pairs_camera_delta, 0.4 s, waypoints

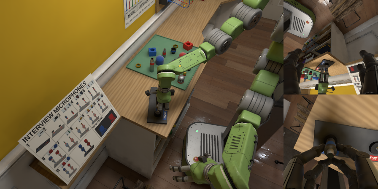R 106 70 1088, -1 65 76, -8 -75 65, 19, tips 19 -17 146, 18 17 146, -18 7 146, -18 -3 146. L 190 275 773, -18 21 96, -94 26 -23, 126, tips 18 74 147, 18 -74 147, -18 -74 147, -18 74 147. Base. Camera 946, 0 -65 -76

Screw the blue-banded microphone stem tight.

R: position x=+0 y=+5 z=-2 rotation rx=+0.0 ry=+12.0 rz=+14.1 grip=-15 thumb thumb_x=+0 thumb_y=+18 thumb_z=-8 index index_x=+0 index_y=-25 index_z=-11 middle middle_x=+0 middle_y=-24 middle_z=-13 ring ring_x=+0 ring_y=+24 ring_z=-14 | L: position x=+0 y=+0 z=+0 | base forward=+0 left=+0 turn_left=+0.0
